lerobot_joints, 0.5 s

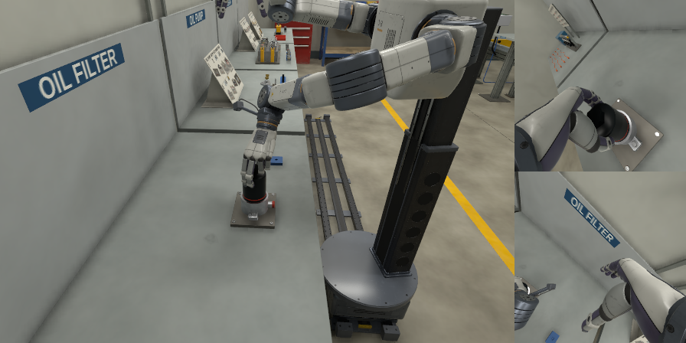R joints 97 9 -54 88 56 -115 62, 557 6 534, 0 0 -100, 100 0 0, 96, tips 15 -12 123, 21 106 124, 4 106 125, -13 107 122, -28 104 102. L joints 86 32 -112 100 55 -94 138, 546 205 131, 1 -1 -100, -45 -89 0, 64, tips 15 -7 124, 23 -86 126, 6 -85 125, -10 -43 56, -22 -42 51. Torso joints 783. Base. Camera 599 944 618, -7 -84 -54, -100 9 -1
{"right_j1.pos": 96.9, "right_j2.pos": 8.7, "right_j3.pos": -54.3, "right_j4.pos": 87.9, "right_j5.pos": 55.6, "right_j6.pos": -115.1, "right_j7.pos": 61.7, "right_grip.pos": 100, "right_thumb_x.pos": 15.0, "right_thumb_y.pos": -11.9, "right_thumb_z.pos": 123.1, "right_index_x.pos": 21.1, "right_index_y.pos": 105.6, "right_index_z.pos": 124.2, "right_middle_x.pos": 4.0, "right_middle_y.pos": 106.2, "right_middle_z.pos": 125.3, "right_ring_x.pos": -12.5, "right_ring_y.pos": 106.7, "right_ring_z.pos": 121.6, "right_little_x.pos": -28.1, "right_little_y.pos": 104.4, "right_little_z.pos": 102.2, "left_j1.pos": 85.5, "left_j2.pos": 32.3, "left_j3.pos": -111.7, "left_j4.pos": 100.2, "left_j5.pos": 55.1, "left_j6.pos": -93.5, "left_j7.pos": 138.4, "left_grip.pos": 66, "left_thumb_x.pos": 14.8, "left_thumb_y.pos": -7.0, "left_thumb_z.pos": 124.2, "left_index_x.pos": 23.4, "left_index_y.pos": -85.6, "left_index_z.pos": 125.7, "left_middle_x.pos": 5.8, "left_middle_y.pos": -85.4, "left_middle_z.pos": 125.5, "left_ring_x.pos": -10.1, "left_ring_y.pos": -42.8, "left_ring_z.pos": 55.9, "left_little_x.pos": -22.0, "left_little_y.pos": -42.1, "left_little_z.pos": 50.7, "t1.pos": 783.1, "forward.pos": 0.0, "left.pos": 0.0, "turn_left.pos": 0.0}

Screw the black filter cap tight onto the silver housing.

{"right_j1.pos": 96.8, "right_j2.pos": 8.8, "right_j3.pos": -54.3, "right_j4.pos": 87.9, "right_j5.pos": 55.6, "right_j6.pos": -115.1, "right_j7.pos": 61.6, "right_grip.pos": 100, "right_thumb_x.pos": 14.9, "right_thumb_y.pos": -11.9, "right_thumb_z.pos": 123.1, "right_index_x.pos": 21.1, "right_index_y.pos": 105.6, "right_index_z.pos": 124.3, "right_middle_x.pos": 3.9, "right_middle_y.pos": 106.2, "right_middle_z.pos": 125.3, "right_ring_x.pos": -12.6, "right_ring_y.pos": 106.7, "right_ring_z.pos": 121.6, "right_little_x.pos": -28.1, "right_little_y.pos": 104.4, "right_little_z.pos": 102.2, "left_j1.pos": 93.2, "left_j2.pos": 47.4, "left_j3.pos": -123.3, "left_j4.pos": 111.3, "left_j5.pos": 36.6, "left_j6.pos": -52.9, "left_j7.pos": 92.6, "left_grip.pos": 50, "left_thumb_x.pos": 16.2, "left_thumb_y.pos": -25.9, "left_thumb_z.pos": 122.6, "left_index_x.pos": 22.9, "left_index_y.pos": -76.2, "left_index_z.pos": 125.5, "left_middle_x.pos": 6.1, "left_middle_y.pos": -76.3, "left_middle_z.pos": 124.3, "left_ring_x.pos": -10.2, "left_ring_y.pos": -43.0, "left_ring_z.pos": 55.8, "left_little_x.pos": -21.5, "left_little_y.pos": -41.7, "left_little_z.pos": 51.0, "t1.pos": 783.2, "forward.pos": 0.0, "left.pos": -0.2, "turn_left.pos": 0.0}
